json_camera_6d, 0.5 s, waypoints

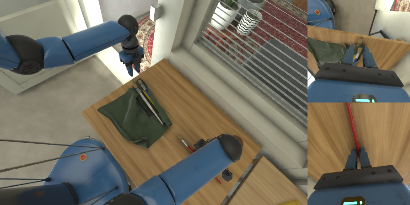R 175 213 641, -14 38 91, -76 55 -35, 15. L -94 -148 735, -1 53 85, 76 -55 35, 30. Base. Camera 679, 9 -43 -90
{"right": {"position": [0.175, 0.213, 0.641], "rotation": [0.638, 0.741, -0.211, -0.757, 0.553, -0.349], "gripper": 0.015}, "left": {"position": [-0.094, -0.148, 0.735], "rotation": [-0.654, -0.646, 0.393, 0.756, -0.551, 0.353], "gripper": 0.030}, "base": [0.000, 0.000, 0.000]}

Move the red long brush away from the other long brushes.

{"right": {"position": [0.174, 0.216, 0.649], "rotation": [0.638, 0.741, -0.211, -0.757, 0.552, -0.349], "gripper": 0.007}, "left": {"position": [-0.094, -0.149, 0.735], "rotation": [-0.654, -0.646, 0.393, 0.756, -0.551, 0.353], "gripper": 0.030}, "base": [0.000, 0.000, 0.000]}
